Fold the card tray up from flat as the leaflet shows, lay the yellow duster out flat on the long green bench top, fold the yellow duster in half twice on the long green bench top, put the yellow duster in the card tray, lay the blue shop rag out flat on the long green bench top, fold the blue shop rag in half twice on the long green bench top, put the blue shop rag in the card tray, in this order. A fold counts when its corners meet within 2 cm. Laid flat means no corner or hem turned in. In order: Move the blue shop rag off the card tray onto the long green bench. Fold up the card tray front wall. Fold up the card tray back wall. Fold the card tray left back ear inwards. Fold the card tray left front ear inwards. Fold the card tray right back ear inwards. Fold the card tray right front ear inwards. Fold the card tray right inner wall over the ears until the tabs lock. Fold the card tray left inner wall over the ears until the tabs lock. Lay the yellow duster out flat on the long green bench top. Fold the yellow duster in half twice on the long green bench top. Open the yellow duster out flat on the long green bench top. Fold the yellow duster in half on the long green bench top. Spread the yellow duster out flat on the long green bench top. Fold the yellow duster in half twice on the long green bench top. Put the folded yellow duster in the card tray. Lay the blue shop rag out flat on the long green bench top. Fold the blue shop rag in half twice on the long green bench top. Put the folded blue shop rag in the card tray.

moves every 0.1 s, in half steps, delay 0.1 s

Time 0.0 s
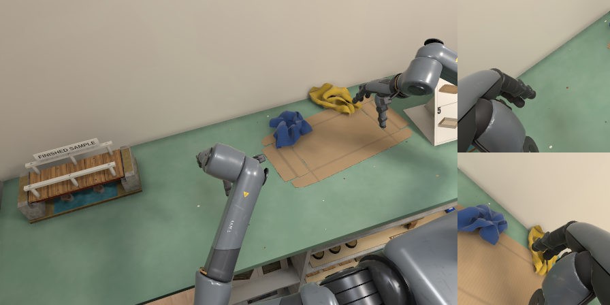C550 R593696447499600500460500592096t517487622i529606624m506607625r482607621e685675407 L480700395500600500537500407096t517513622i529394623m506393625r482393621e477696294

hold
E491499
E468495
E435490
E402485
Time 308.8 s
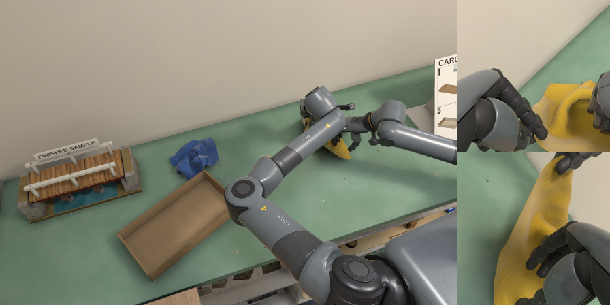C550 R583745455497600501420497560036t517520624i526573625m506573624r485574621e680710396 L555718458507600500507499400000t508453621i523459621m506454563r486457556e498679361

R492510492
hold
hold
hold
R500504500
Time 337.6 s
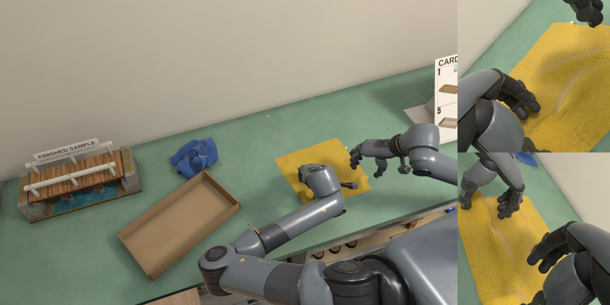C550 R592733421500600500420500560052t517512624i527581625m506581625r484581621e690719377 L551746413500600499503499400054t517488624i527418625m506416624r484416621e482699330

L500508500
L500516500
L500518500
L500514500
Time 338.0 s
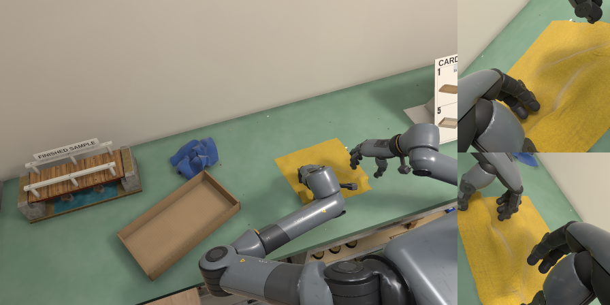C550 R592733421500600500420500560052t517512624i527581625m506581625r484581621e690719377 L551748413500600498503498400058t517490624i527417625m506416625r484416621e483700329

L501510498
L501510498
R500500500
L499508497t500500499
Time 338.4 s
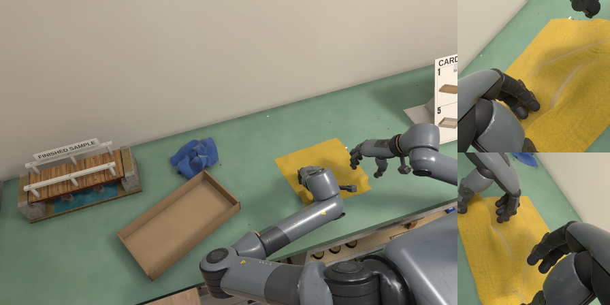C550 R592733421500600500420500560052t517512624i527581625m506581625r484581621e689719377 L551750413500600499503499400058t517491624i527417625m506416624r484416621e483701329

hold
Li500499499
hold
Li500499500
Lm500501501
Lt500496501i500504501m500503501r500503500
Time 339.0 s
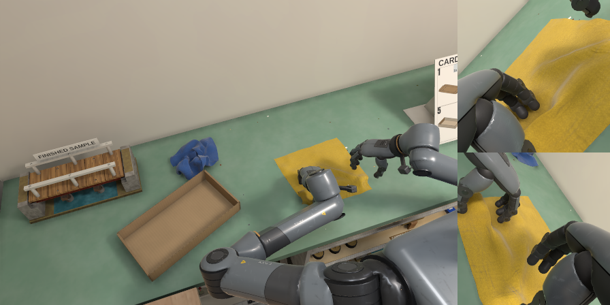C550 R592733421500600500420500560052t517512624i527581625m506581625r484581621e690719377 L551750413500600500503500400059t517491623i527415624m506415624r484416621e483701329

Lt500494500i499505500m500505500r500505500
L499506497500500500500m500505500
Li500505500m500505500r500505500
L498508499t500496500i500505500m500505500r500505500
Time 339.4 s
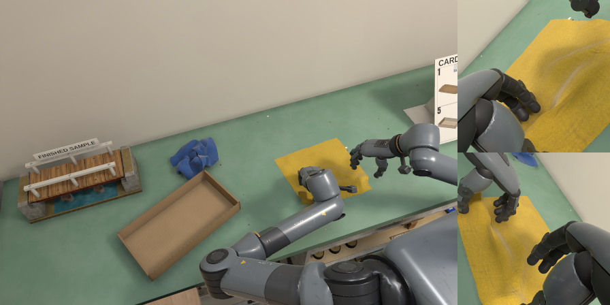C550 R592733421500600500420500560052t517512624i527581625m506581625r484581621e690719377 L551750412500600500503500400050t517487623i527420625m506420624r484420621e483701328

Li500505500m500505500r500505500
L500506500t500496500i500505500m500505500r500505500
Lt500495500i500505500m500505500r500505500
L498506499i500505500m500505500r500505500
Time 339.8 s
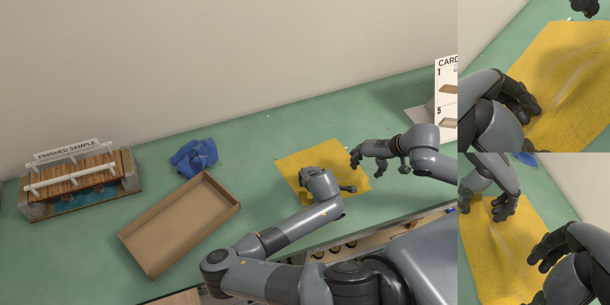C550 R592733421500600500420500560052t517512624i527581625m506581625r484581621e690719377 L551750413500600500503500400042t516484623i526425625m506426624r485426621e483701328

Lt500496500i500505500m500505500r500505500
Lt500496500i500505500m500505500r500505500
Lt500496500i500505500m500505500r500505500
Lt501496500i500505500m500505500r500505500
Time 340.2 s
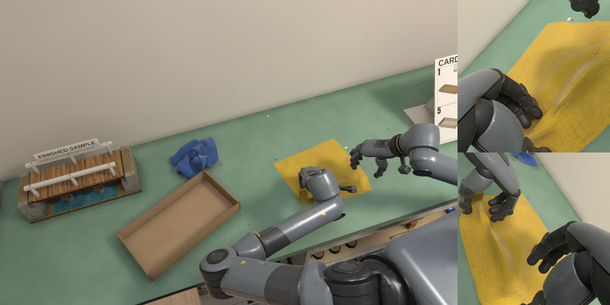C550 R592733421500600500420500560052t517512624i527581625m506581625r484581621e690719377 L551750413500600500503500400033t516481623i526430625m506432624r486432621e483701328

Lt501496500i500505500m500505500r500505500
Lt500495500i500505500m500505500r500505500
L498508499i500505500m500505500r500505500
Lt500495500i500505500m500505500r500505500
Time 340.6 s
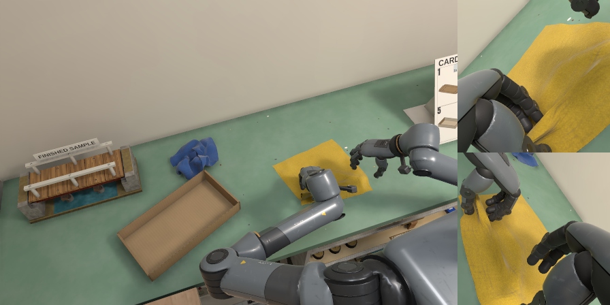C550 R592733421500600500420500560052t517512624i527581625m506581625r484581621e690719377 L551750413500600500503500400024t517477623i525436625m506438625r486438621e483701328

L498506499t500495500i499505500m500505500r500505500
Lt501495500i499505500m500505500r500506500
Lt501495500i499506500m500505500r501506500
Lt500495500i499506500m500505500r501506500
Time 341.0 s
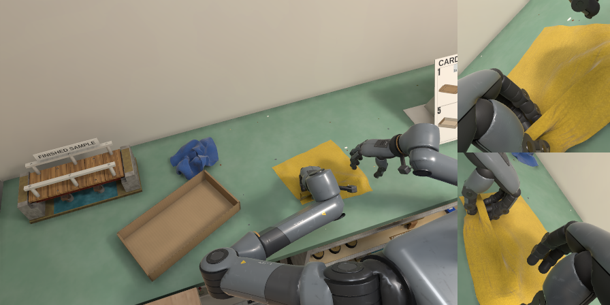C550 R592733421500600500420500560052t517512624i527581625m506581625r484581621e690719377 L551750413500600500503500400013t517473623i525442625m506444625r487445621e483701328

Lt500495500i499506500m500505500r501506500
Lt500495500i499506500m500505500
Lt500495500i499506499m500505500
Lt500495500
